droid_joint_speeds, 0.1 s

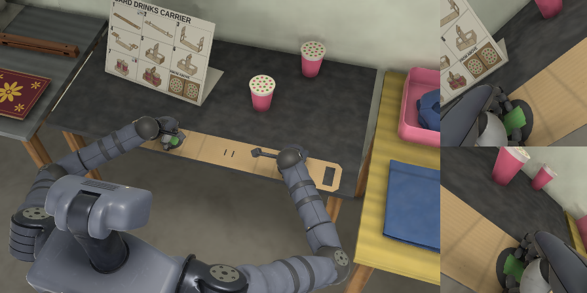R joints 50 42 -54 90 39 -66 39, 637 -247 797, 1 0 -100, 100 2 1, 19, tips 17 23 107, 17 69 108, 6 45 64, -10 42 57, -22 42 52. L joints 49 31 -54 93 28 -76 49, 624 159 796, 1 0 -100, -100 -3 -1, 19, tips 17 -23 107, 17 -70 108, 6 -45 64, -10 -42 57, -22 -41 52. Torso joints 620. Base. Camera -233 -377 2104, 55 23 -81, 33 -94 -4

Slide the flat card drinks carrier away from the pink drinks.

[-0.10, 0.02, -0.02, 0.34, -0.15, -0.17, 0.25, 0.96, 0.000, 0.000, 0.000, 0.000, 0.000, 0.000, 0.000, 0.000, 0.000, 0.000, 0.000, 0.000, 0.000, 0.000, 0.000, -0.15, 0.28, 0.08, 0.32, 0.06, -0.01, 0.03, 0.96, 0.000, 0.000, 0.000, 0.000, 0.000, 0.000, 0.000, 0.000, 0.000, 0.000, 0.000, 0.000, 0.000, 0.000, 0.000, 0.000, 0.000, 0.000, 0.00]
